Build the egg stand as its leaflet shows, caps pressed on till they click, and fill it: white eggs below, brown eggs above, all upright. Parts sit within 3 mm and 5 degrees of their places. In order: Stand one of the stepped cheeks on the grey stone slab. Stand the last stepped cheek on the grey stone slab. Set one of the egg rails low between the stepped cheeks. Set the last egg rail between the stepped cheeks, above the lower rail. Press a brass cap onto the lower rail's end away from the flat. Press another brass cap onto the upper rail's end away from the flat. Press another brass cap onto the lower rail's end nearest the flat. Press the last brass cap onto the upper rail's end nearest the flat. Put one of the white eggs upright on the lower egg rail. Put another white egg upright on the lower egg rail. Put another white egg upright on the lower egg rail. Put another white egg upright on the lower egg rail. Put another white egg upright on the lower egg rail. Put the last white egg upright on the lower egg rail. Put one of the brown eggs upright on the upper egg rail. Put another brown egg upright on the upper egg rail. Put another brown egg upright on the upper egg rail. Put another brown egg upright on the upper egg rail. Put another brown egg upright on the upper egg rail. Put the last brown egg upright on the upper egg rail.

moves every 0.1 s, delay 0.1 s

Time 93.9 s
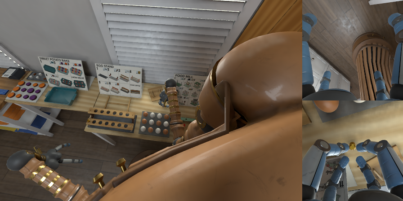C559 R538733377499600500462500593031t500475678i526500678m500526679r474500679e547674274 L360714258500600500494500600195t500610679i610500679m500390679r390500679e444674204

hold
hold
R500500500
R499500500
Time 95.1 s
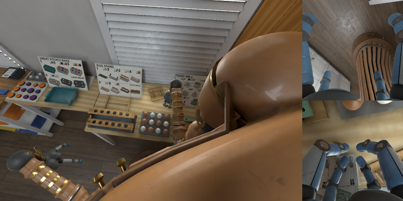C559 R549731373500600500452500588031t500475678i526500678m500526679r474500679e548674271 L360714258500600500494500600195t500610679i610500679m500390679r390500679e444674204

R522504493
R510503497
hold
hold
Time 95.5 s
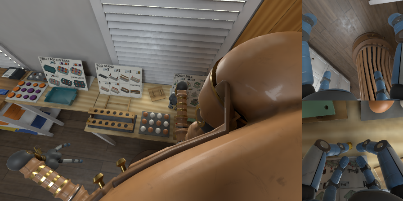C559 R557733371500600500447500585031t500475678i526500678m500526679r474500679e548674268 L360714258500600500494500600195t500610679i610500679m500390679r390500679e443674204

hold
R505506498500499500500
R508512497
R507515498e496500498
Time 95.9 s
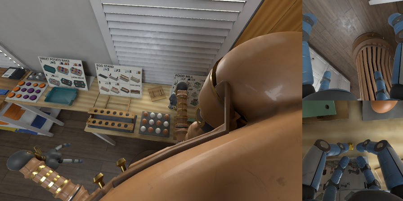C559 R558734370500600499447500585031t500475678i526500678m500526679r474500679e548674268 L360714258500600500494500600195t500610679i610500679m500390679r390500679e444674204

R503515499
R501513499
R500510500
R501505499
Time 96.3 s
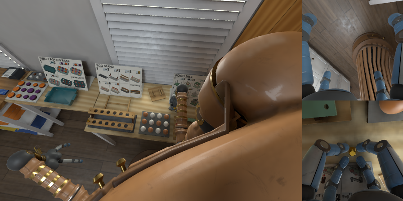C559 R559741370500600499447501585031t500475678i526500678m500526679r474500679e547674267 L360714258500600500494500600195t500610679i610500679m500390679r390500679e444674204

R501501499
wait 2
Rt500504500i496500500m500496500r504500500
hold
Rt500504500i496500500m500495500r505500500
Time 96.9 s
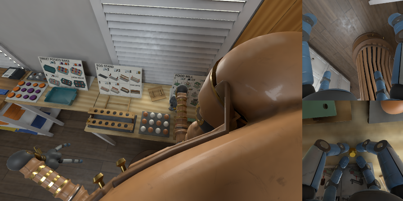C559 R559742370500600499447500585030t500475678i525500679m500525679r475500679e547674267 L360714258500600500494500600195t500610679i610500679m500390679r390500679e443674204

Rt500504500i496500500m500495500r505500500
Rt500504500i496500500m500495500r505500500
Rt500504500i495500500m500495500r505500500
Rt500502500i495500500m500495500r505500500
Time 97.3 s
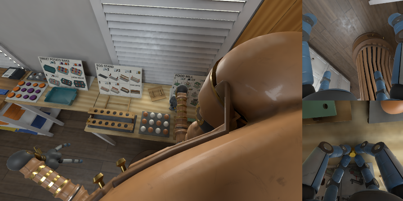C559 R559742370500600499447500585019t500481679i520500679m500519679r480500679e547674267 L360714258500600500494500600195t500610679i610500679m500390679r390500679e443674204

Rt500501500i499500499m500498499r501500499
Rt500504498i494500496m500493496r507500496
Rt500508495i489500493m500487492r512500493
Rt500510494i485500492m499485491r515500492
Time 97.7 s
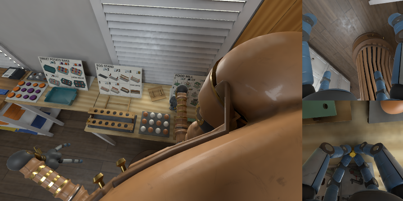C559 R559742370500600499447500585016t500482679i519500679m500518679r482500679e547674267 L360714258500600500494500600195t500610679i610500679m500390679r390500679e444674204

Ri486500493
R497496499
R491491499
R479487498i487501493
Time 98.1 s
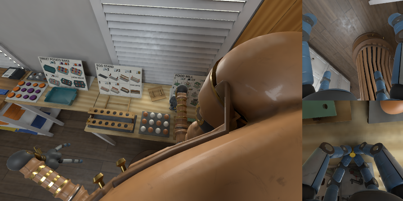C559 R559741370500600500447500585014t500483678i517499678m500517678r483500679e547674267 L360714258500600500494500600195t500610679i610500679m500390679r390500679e443674204

R465485496
R452484495
R443485495
R439486495500499500500
